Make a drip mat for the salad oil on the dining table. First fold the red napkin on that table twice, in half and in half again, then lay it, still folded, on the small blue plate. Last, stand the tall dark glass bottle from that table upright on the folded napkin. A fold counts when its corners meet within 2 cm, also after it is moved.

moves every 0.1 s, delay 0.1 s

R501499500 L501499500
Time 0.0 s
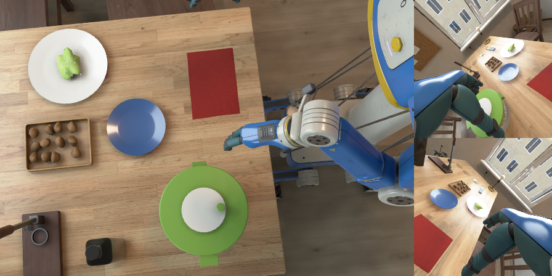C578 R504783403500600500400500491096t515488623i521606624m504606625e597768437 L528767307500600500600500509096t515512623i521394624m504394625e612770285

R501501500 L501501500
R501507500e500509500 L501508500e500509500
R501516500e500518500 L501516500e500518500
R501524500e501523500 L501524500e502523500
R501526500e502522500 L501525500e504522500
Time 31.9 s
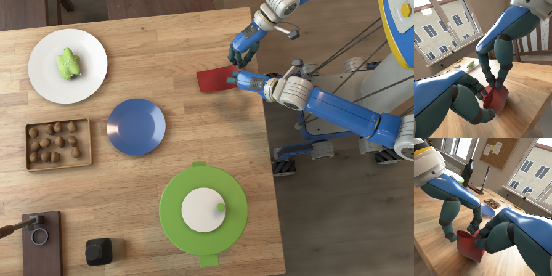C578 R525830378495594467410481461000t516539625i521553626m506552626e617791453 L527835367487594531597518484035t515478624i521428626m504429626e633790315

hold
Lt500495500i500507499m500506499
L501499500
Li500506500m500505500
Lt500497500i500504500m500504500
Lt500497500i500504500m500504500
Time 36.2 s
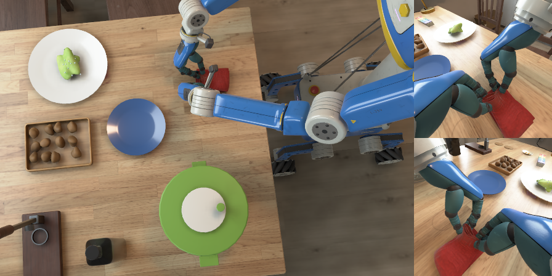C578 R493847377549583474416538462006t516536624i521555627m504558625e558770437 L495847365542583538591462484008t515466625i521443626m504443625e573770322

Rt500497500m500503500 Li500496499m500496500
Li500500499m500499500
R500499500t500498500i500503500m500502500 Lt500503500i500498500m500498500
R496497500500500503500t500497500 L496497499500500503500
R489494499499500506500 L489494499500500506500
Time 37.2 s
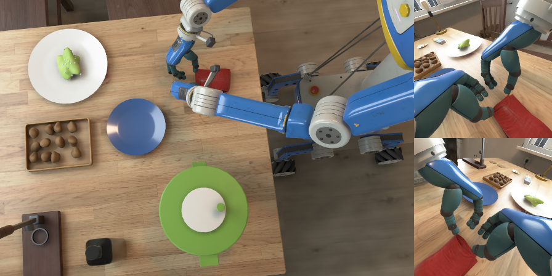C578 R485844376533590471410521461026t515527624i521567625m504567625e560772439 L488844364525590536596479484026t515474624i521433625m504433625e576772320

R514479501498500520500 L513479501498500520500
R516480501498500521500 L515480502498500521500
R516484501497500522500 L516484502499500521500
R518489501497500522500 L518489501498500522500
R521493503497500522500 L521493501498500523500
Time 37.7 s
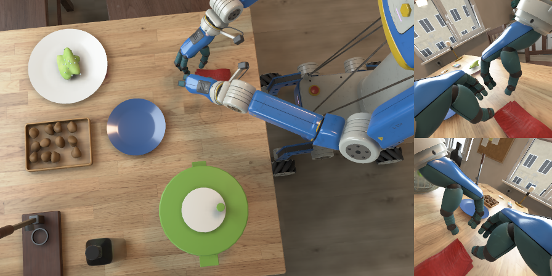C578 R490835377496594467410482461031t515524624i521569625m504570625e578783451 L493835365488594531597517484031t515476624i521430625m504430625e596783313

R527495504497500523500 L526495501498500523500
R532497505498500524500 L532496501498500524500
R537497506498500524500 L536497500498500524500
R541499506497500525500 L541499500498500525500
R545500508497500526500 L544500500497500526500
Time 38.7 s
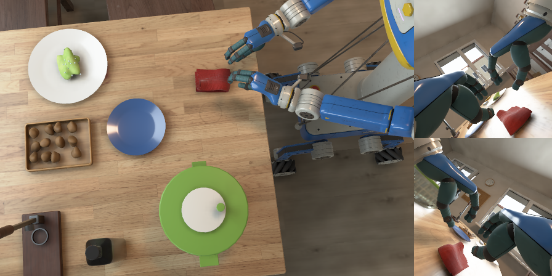C578 R520832383435564459446423466031t515524624i521570625m504570625e627790453 L522832365427564523561577480031t515476624i521430625m504430625e643790324

L499500500
R494499497500498500500 L497499501
R472501487500493500500 L487501504500499500500
R451504478500489500500 L476504506500498500500
R445508478500489499500 L473508506500497499500
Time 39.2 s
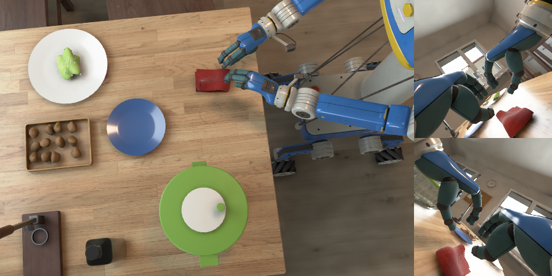C578 R512833379437564455449423463031t515524624i521570625m504570625e620791454 L518833366427564523561577481031t515476624i521430625m504430625e641791325

R454511482500491499500 L476511505
R470512488500494499500 L485513504500499500500
R485513493500496500500 L494514502500499501500
R495518496 L499518501
R499521500 L500520501
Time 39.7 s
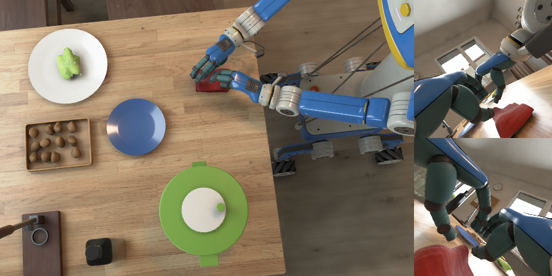C578 R495839371444564448453423457031t515524624i521570625m504570625e590787450 L509839368426564521562577482031t515476624i521430625m504430625e630792331

R500517501 L499517500
R499511503 L499511500
R499504504 L498505501
R499502506500501500500 L498502501
R499501506 L498502501t500504501
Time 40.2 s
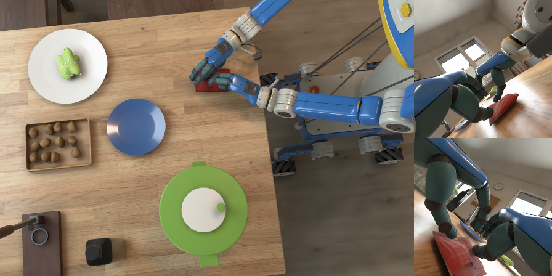C578 R494847372444564448453423457029t515526624i521570625m504570625e585786445 L508847368426564521561577483028t515473624i521430625m504430625e624792333

R499501504t500497501 L498502501
R499502503t500496501 L498502501t501505501
R502502502501501500500 L501503500t501506501
R511501504500502500500t499495501 L507503499500501499500t500507501
R520501507500503500500t499494501 L512502498t500508501
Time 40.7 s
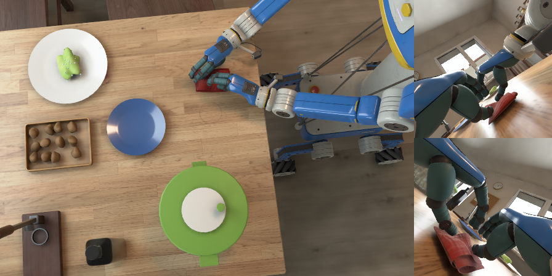C578 R494847374443564449452423457028t516527624i521570625m504570625e585786445 L507847368426564521561577483027t515472624i521430625m504430625e623791333

R525501509500504500500t499493501 L515502497t500509501
R527500509500505500500t500492501 L516502497500501500500t500510502
R528500508500505500500 L516501497t500511502
R528500507500505500500t501491501 L515501498500501500500t500512502
R528501506500506500500 L514502499
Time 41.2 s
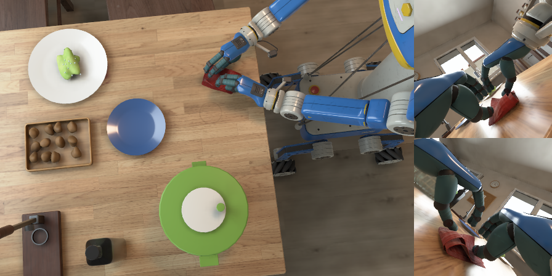C578 R504847378439564452450423461029t514526624i521570625m504570625e600790449 L513847367426564522561577482028t515473624i521430625m504430625e629792331

R528501505500506500500t501491501 L514503499500502499500t500512501
R529501505500506499500 L514503500
R529501504500505499500 L515503500499502499500t500513501
R529501503t502491501 L515503502499504500500
R530501503500502500500t502490501 L515503502500505500500t500513501
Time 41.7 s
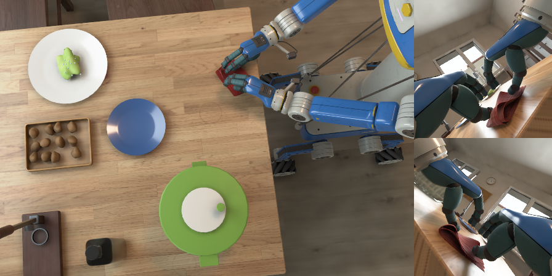C578 R519847381435564459446423466030t514525624i521570625m504570625e618791449 L520847368427564524561577480029t515474624i521430625m504430625e634792329

R530501502 L515503503500506499500t501513501
R530501501501501500500 L515503504500506499500t501513501
R529501500501501500500 L516503505500506499500t501513501
R526501500500501500500 L515504505500505499500
R516501500 L510504503t501513501
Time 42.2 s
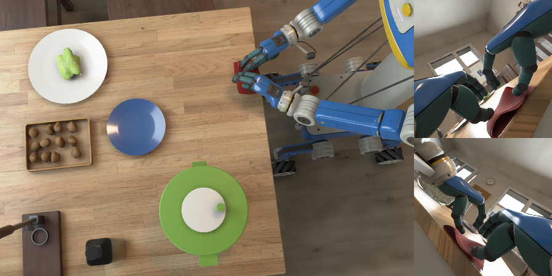C578 R534847382434564461445423467031t515524624i521570625m504570625e632790449 L527847370430564532558577474031t515476624i521430625m504430625e637791323

R507497500 L504500501t501513502
R501486500 L502488501
R501478501t501487500i500507500m500506500 L503480500t502520501i500494500m500494500
R504483502t500492500 L508484499500499500500t502517499
R509493503t499500499i500505500 L516493498500498500500
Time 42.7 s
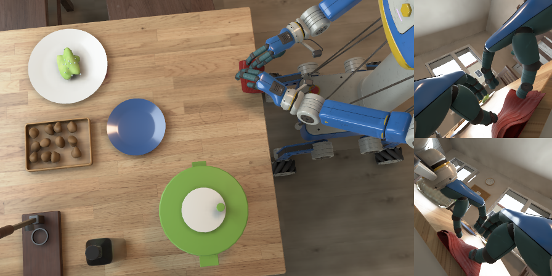C578 R536842383434564461445423467045t516513625i521573625m504573625e638788450 L529842370431564532559576473048t516490626i521427625m504427625e641790320

R515500506500499500500t499505499 L527500497500496501500t499494499
R520503509t499505500 L537504496500494501500t499488500
R526508513500499500500t500503500 L547508495500493500500t499488500
R525510512 L547509495500493500500
R517507508500499500500t500501500 L530506496
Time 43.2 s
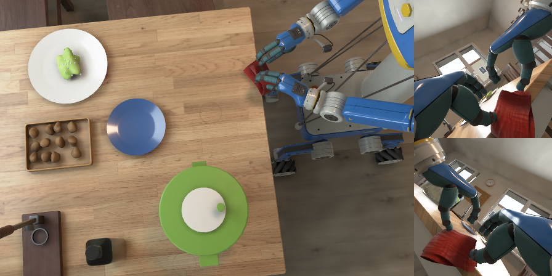C578 R546844387435565460445424466045t515517624i521576625m504576625e644786454 L546844368428565526561576479045t516484625i521424625m504424625e656787325

L510502498500498500500
hold
hold
hold
hold
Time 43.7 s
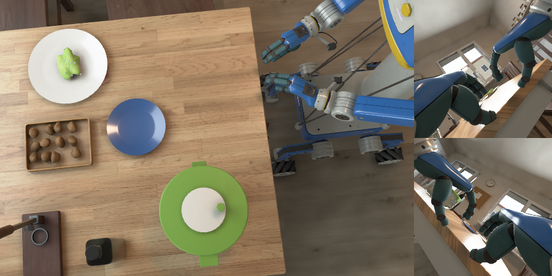C578 R548845388435565460445424466044t515517624i521576625m504576625e646785456 L551845368427565524562576481043t516482624i521424625m504424625e662785328

R501498500 L501498501
R501498500 L501498501
hold
hold
hold
hold
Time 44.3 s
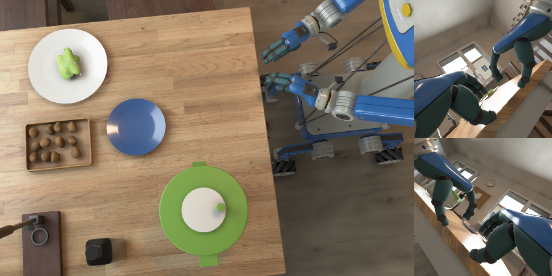C578 R549845388435565460445424466044t515517624i521576625m504576625e646785456 L551845368427565524561576480043t516482624i521424625m504424625e663785328

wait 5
B498499500
B490500500
B476501500
B462502499
B451502499
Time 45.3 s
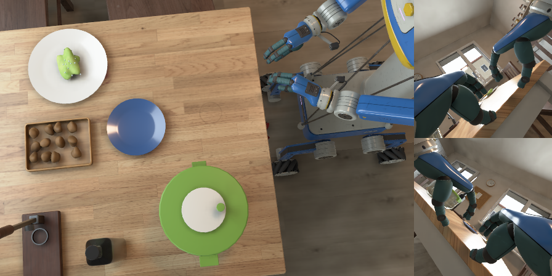C578 R551845389436565460445424466044t515517624i521576625m504576625e651785456 L553845368428565524562576480043t516482624i521424625m504424625e667785329

B443502499
B440502500
B442502500
B446502499
B457501499
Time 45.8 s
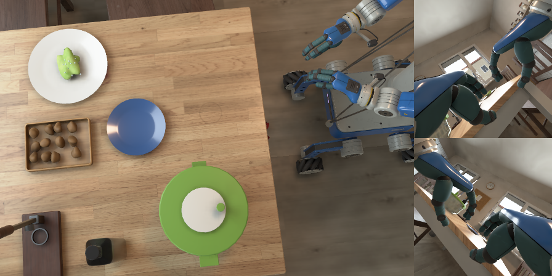C578 R583845392435564460445424466044t515517624i521576625m504576625e680785459 L586845371427564524561576480043t516482624i521424625m504424625e697785331

B469501500
L498500500 B485500500
hold
hold
hold
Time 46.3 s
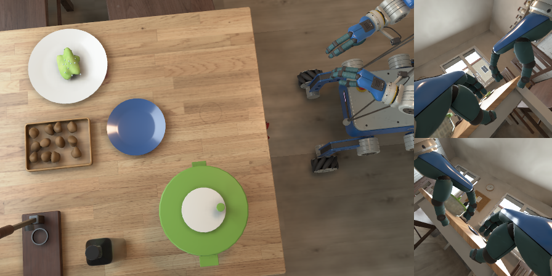C578 R598844393435564460445423466044t515517624i521576625m504576625e694785460 L600844373427564524561577480043t516482624i521424625m504424625e711785333

hold
hold
hold
hold
hold
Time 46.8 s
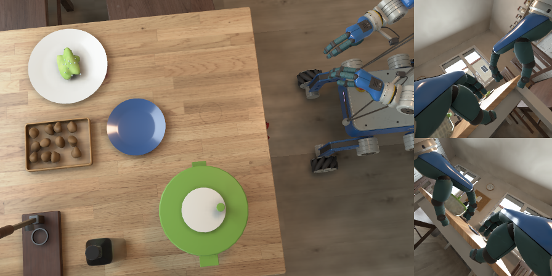C578 R597845393435564460445424466044t515517624i521576625m504576625e694785460 L599845373427564524561576480043t516482624i521424625m504424625e710785332

R491490503503501494500t500493500i500508500m500508500 L492490493498499493500t500508500i500492500m500492500
R483479506506502488500t500491500i500509500m500510500 L485479487496498487500t500510500i500490500m500490500
R479473508508502485500 L482473483495498485500m500492500
R478474508508502485500i500503500 L481474483495497484500
R477474508508502485500 L480474483495497484500
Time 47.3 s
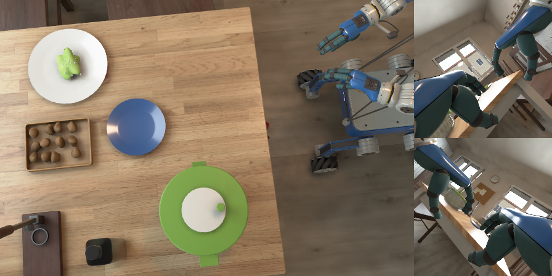C578 R591839395444575466435434462060t515510624i521584625m504585625e695784462 L595839368437575520572566478060t515491625i521415625m504415625e712784329

R477475508508502485500 L480475484495497484500
R478475508509503485500 L480475483495498484500
R479476507508503485500e474509498 L481476483495498484500
R478475507508502485500e463509504 L481475483495497483500
R479477508508502486500e460509504 L482477484495497484500
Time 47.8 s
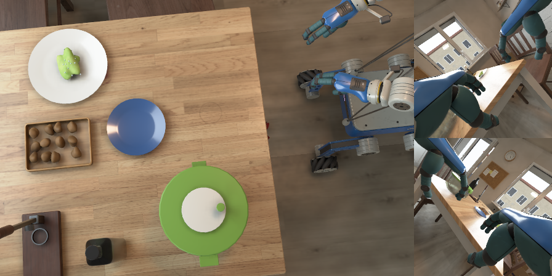C578 R581828399463590479420457457062t515508624i521585625m504586625e687787462 L586828360458590512587543478063t515492624i521414625m504414625e703786321

R487485505505502491500e474505500 L489485491497498490500
Re491502499 L497494497
hold
hold
hold
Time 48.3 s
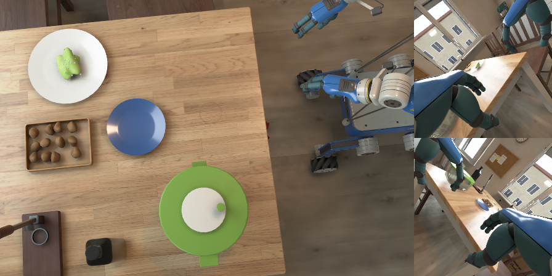C578 R574821402477597488414474456062t515508624i521585625m504586625e676789463 L581821354475597506594526479063t515492624i521414625m504414625e693788318

hold
hold
R500500500 L500500500
hold
L501499499
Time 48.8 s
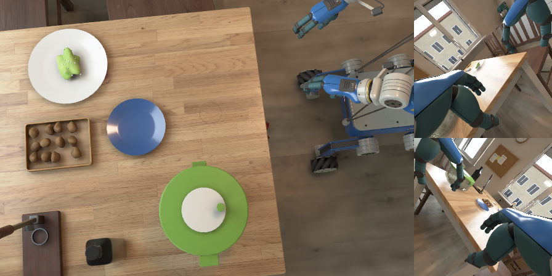C578 R575821402477597488414474456062t515508624i521585625m504586625e676789463 L581821354475597506594526479063t515492624i521414625m504414625e694788318

hold
hold
hold
L501500501
R501502501e500503500 L501502501e499503499
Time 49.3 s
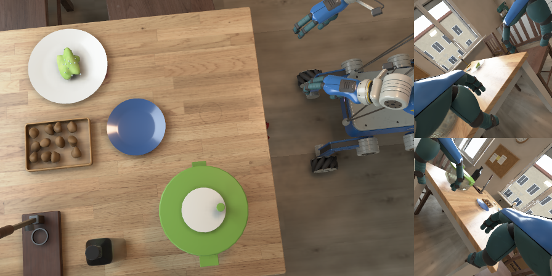C578 R575821402477597488414474456062t515508624i521585625m504586625e676789463 L581821354475597506594526479063t515492624i521414625m504414625e693788318

R501505501e500507500 L501505500e499507499
R501509500e499511500 L501508500e499511499
R501512500e499514500 L501511500e500514500
R501515500e499517500 L501515500e500517500
R501518500e500520500 L500518500e500520500
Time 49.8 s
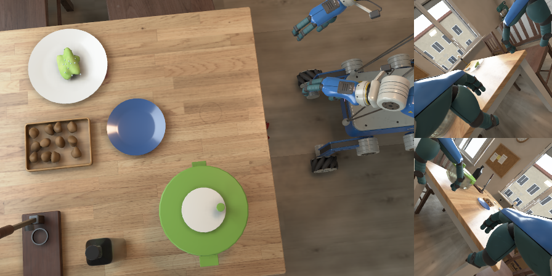C578 R575826402477597488414474456062t515508624i521585625m504586625e676793463 L581826354475597506594526479063t515492624i521414625m504414625e693792318

R501521500e500522500 L500522500e499522500
R500524500e500522500 L501524500e500522501
R501527500e500522500 L501527500e501522501
R501525500e500522500 L501525501e500522501
R501521501e500522500 L501521501e500522500
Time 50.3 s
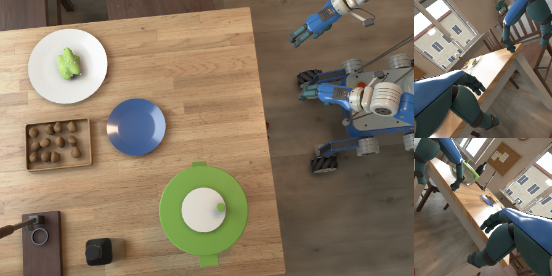C578 R575839402477597488414474456062t515508624i521585625m504586625e676804463 L581839354475597506594526479063t515492624i521414625m504414625e694803318

R501521501e500522499 L501520500e500522500
R501521500e500522499 L501521500e500522500
R501519500e499522500 L501519500e500522500
R500519500e499522500 L501519500e499522500
R501521500e499522500 L501521500e499522500
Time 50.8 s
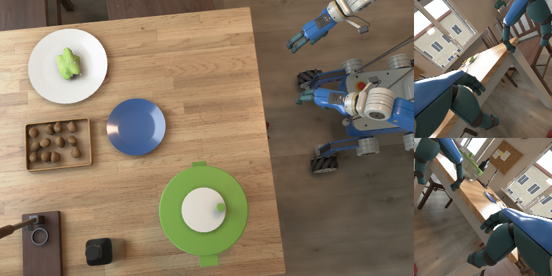C578 R575850402477597488414474456062t515508624i521585625m504586625e676816463 L581850354475597506594526479063t515492624i521414625m504414625e694815318

R501520500e500522500 L500520500e499522500
R501521500e500522500 L500520500e499522500
R500520500e500522499 L501520500e500522500
R501521500e500522499 L501521500e500522500
R501520500e500522500 L501521500e500522500
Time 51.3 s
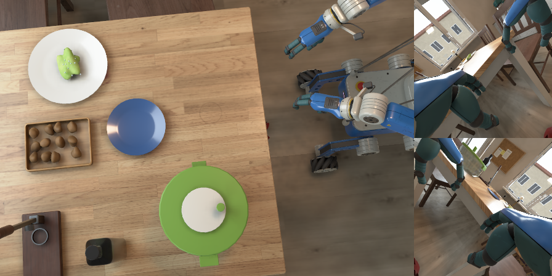C578 R575862402477597488414474456062t515508624i521585625m504586625e676827463 L581862354475597506594526479063t515492624i521414625m504414625e693826318

R501520500e500522500 L501520500e500522500
R500521500e499522500 L501521500e500522500
R500521501e499522500 L501521500e500522500
R501519501e500521500 L500520500e499521500
R501519500e500521500 L501519501e499521500
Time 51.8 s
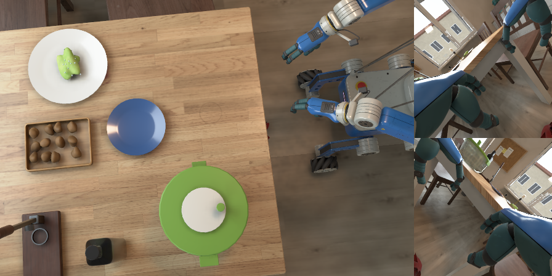C578 R575873402477597488414474456062t515508624i521585625m504586625e676839463 L581873354475597506594526479063t515492624i521414625m504414625e694837318

R501520500e500521500 L501519501e500521500
R501521500e500521500 L501521500e500521500
R501521500e500522500 L500521500e500522500
R501521500e500522500 L500521500e500522500
R500520500e499522500 L500520500e500522500
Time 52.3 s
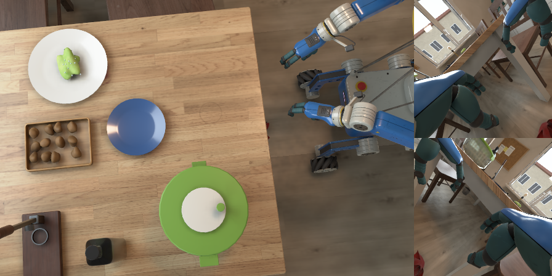C578 R575885402477597488414474456062t515508624i521585625m504586625e676850463 L581885354475597506594526479063t515492624i521414625m504414625e694849318

R500521500e500522500 L501520500e500522500
R500521500e500522500 L501520500e500522500
R501519500e500522500 L501520500e500522500
R501520500e500522500 L501521500e500522500
R501520500e500522500 L501520500e500522500
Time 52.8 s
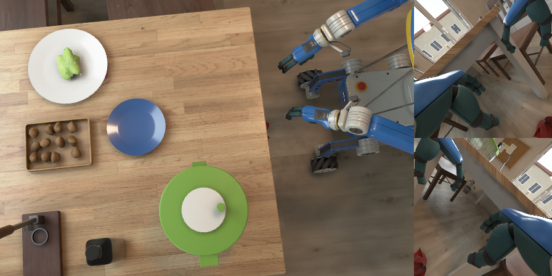C578 R575896402477597488414474456062t515508624i521585625m504586625e676861463 L581896354475597506594526479063t515492624i521414625m504414625e694860318

R501522501e500522500 L501521500e500522500
R501521501e500522500 L500521500e500522500
R500520500e500522500 L500521500e499522500
R500520500e499522500 L500520500e499522500
R500521500e500522500 L501521500e500522500
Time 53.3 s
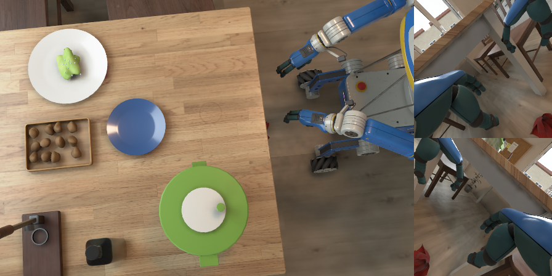C578 R575906402477597488414474456062t515508624i521585625m504586625e676872463 L581906354475597506594526479063t515492624i521414625m504414625e693871318

R501521500e500522500 L501520500e500522500
R501520500e500522500 L501519500e500522500
R501518500e500522500 L500517501e499522500
R500514500e499522500 L500515500e499522500
R500510500e499517500 L500511500e499517500
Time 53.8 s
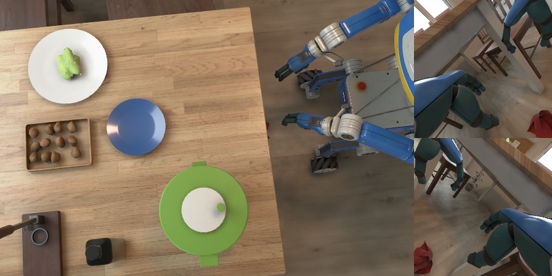C578 R575918402477597488414474456062t515508624i521585625m504586625e676884463 L581918354475597506594526479063t515492624i521414625m504414625e693883318

R500507500e499511500 L501508500e500511500
R501504500e500505500 L501504501e500505500
Re500502500 L501502500e500502500
hold
hold
hold
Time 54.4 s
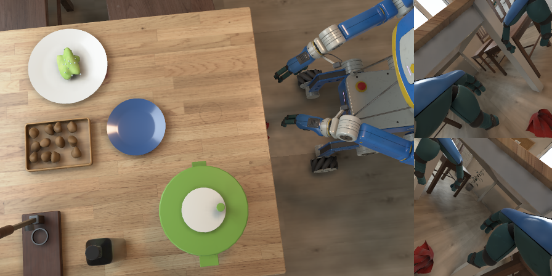C578 R575921402477597488414474456062t515508624i521585625m504586625e676889463 L581921354475597506594526479063t515492624i521414625m504414625e693888318

R500501501 L501501500
R500505501e500505499 L501504500e500505500
R500509500e500510499 L500509501e500510500
R501514499e500516499 L500514501e499516500
R501518500e500520500 L500518500e500520500
R501523500e500523500 L501523500e500523500
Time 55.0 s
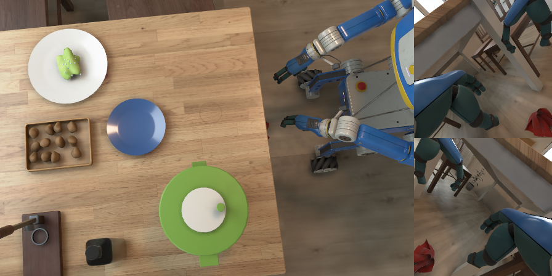C578 R575924402477597488414474456062t515508624i521585625m504586625e676893463 L581924354475597506594526479063t515492624i521414625m504414625e693892318

R500525500e500523500 L501526500e501523501
R500526500e500522500 L500526500e500522501
R500523500e500522500 L500523500e500522500
R501521500e500522500 L500521500e500522500
R501520500e500522500 L501520500e500522500
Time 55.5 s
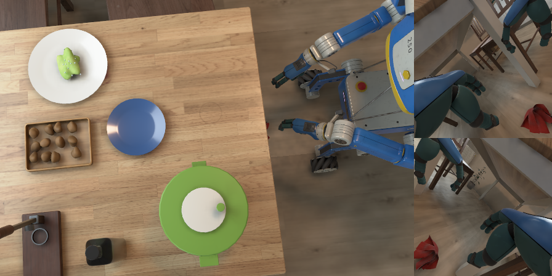C578 R575938402477597488414474456062t515508624i521585625m504586625e676905463 L581938354475597506594526479063t515492624i521414625m504414625e693904318

R501521500e500522500 L501521500e500522500
R500522500e500522500 L500521500e500522500
R500521500e500522500 L500520500e500522500
R500520500e500522500 L500520500e500522500
R500519500e500522500 L501520500e500522500
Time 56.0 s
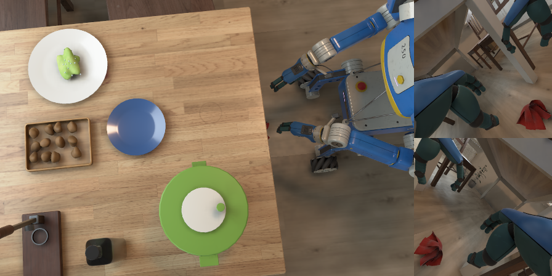C578 R575950402477597488414474456062t515508624i521585625m504586625e676916463 L581950354475597506594526479063t515492624i521414625m504414625e693915318

R500521500e500522500 L501521500e500522500
R500520500e500522500 L500520500e500522500
R501521500e500522500 L500521500e499522500
R501520500e500522500 L500520500e500522500
R501521501e500522500 L501521500e500522500
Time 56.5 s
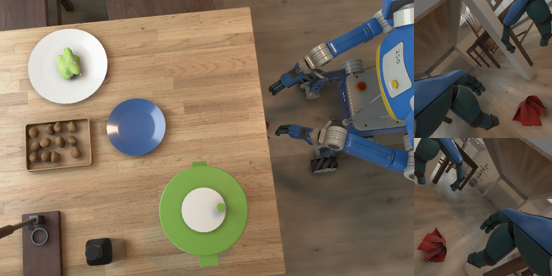C578 R575961402477597488414474456062t515508624i521585625m504586625e676927463 L581961354475597506594526479063t515492624i521414625m504414625e693926318

R500521501e500522500 L501520500e500522500
R500521500e500522500 L500521500e500522500
R500521500e499522500 L500521500e499522500
R500520500e500522500 L500520500e499522500
R500521500e500522500 L500521500e500522500
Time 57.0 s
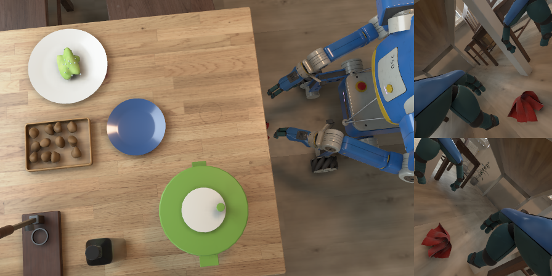C578 R575973402477597488414474456062t515508624i521585625m504586625e676939463 L581972354475597506594526479063t515492624i521414625m504414625e693938318

R501520500e500522500 L500520500e500522500
R501519500e500522500 L500519500e500522500
R500516500e499522500 L501515500e499522500
R500510500e499518500 L501511500e499517500
R500505500e499510500 L500506500e499510500
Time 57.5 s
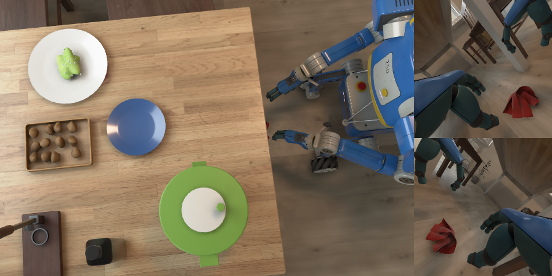C578 R575983402477597488414474456062t515508624i521585625m504586625e676950463 L581983354475597506594526479063t515492624i521414625m504414625e693949318

Re500503500
hold
hold
hold
Le498498493
Le490495474
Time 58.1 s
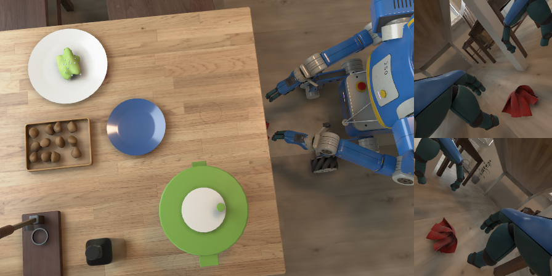C578 R575985402477597488414474456062t515508624i521585625m504586625e676953463 L581985354475597506594526479063t515492624i521414625m504414625e693952318

Le483490459
L500499500e478486454
Le475483455
Le472481458
Le470479462
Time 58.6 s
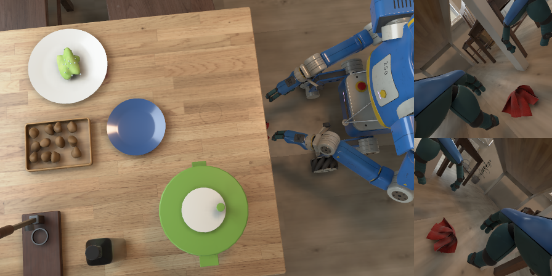C578 R575985402477597488414474456062t515508624i521585625m504586625e676953463 L581985354475597506594526479063t516492624i521414625m504414625e685947300

Le469477465
Le468476469
Le466474472
L500498501e464473475
Le464472479
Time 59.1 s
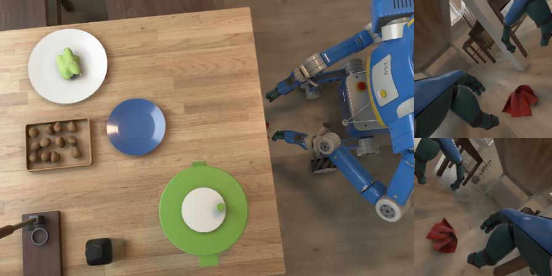C578 R575985402477597488414474456062t515508624i521585625m504586625e676953463 L581985354475597506594526479063t516492624i521414625m504414625e669935282

Le464472483
Lt500498500i500502500m500501500e465472487
L495510506501500503500t500488500i500512500m500512500e475490500
L486526516502499508500t500488500i500512500e491518519
L479538524503499511500t500498500i500501500m500501500e503537534
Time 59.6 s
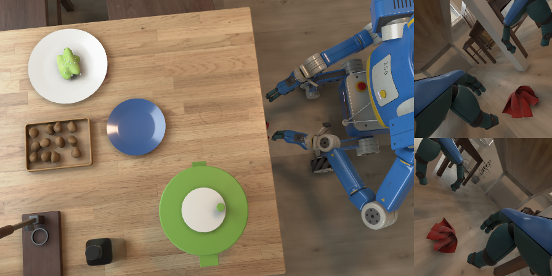C578 R575985402477597488414474456062t515508624i521585625m504586625e676953463 L581985354474596506594527479061t516491624i521416625m504415625e653923275

L477540527503499513500t500494499i500503499m500501499e507541542
L477541527502498514500t499500500i500501500m500501500e508539546
L478541526502498514500t500496500i500505500m500505500e506536550
L477541526503498513500i500502500e502531554
L478542526503498513500t500496500i500502500m500501500e487521555
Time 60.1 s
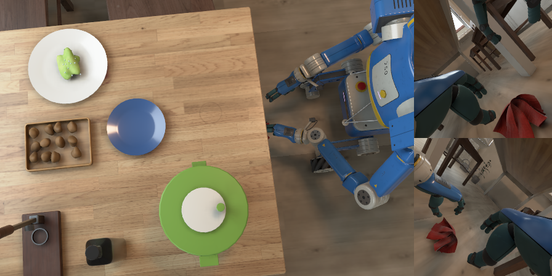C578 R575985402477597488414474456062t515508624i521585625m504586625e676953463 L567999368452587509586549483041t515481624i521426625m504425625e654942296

L485532521502499510500t499500500i500499500e481510543
L492512510t500501500i500500501m500501500
L498501502t500501500m500501500
Li500501500
hold
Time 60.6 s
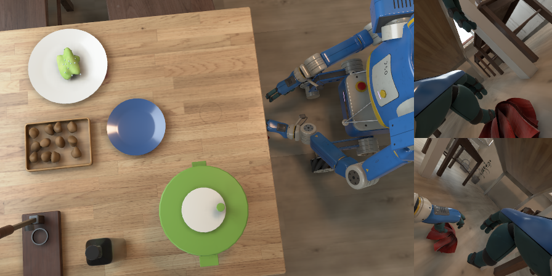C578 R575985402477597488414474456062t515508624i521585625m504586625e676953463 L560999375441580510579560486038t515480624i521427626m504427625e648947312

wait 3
L500498500
hold
hold
L499500500t500499500i500501500m500501500
L495504505t500497500i500502500
L489509511t501489498i500507499m500503499
